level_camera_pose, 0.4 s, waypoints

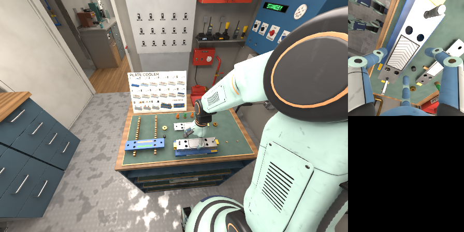R 127 577 337, 0 100 1, -9 -1 100, 91, tips 0 -53 147, 46 27 147, -46 27 147. Base. Head -5 49. Camera 680, 0 75 66, 100 0 0
R532644334500600501491499600091t500500500i500500500m500500500 B500500500 E500500

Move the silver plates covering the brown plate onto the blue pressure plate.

R532652334500600501491499600091
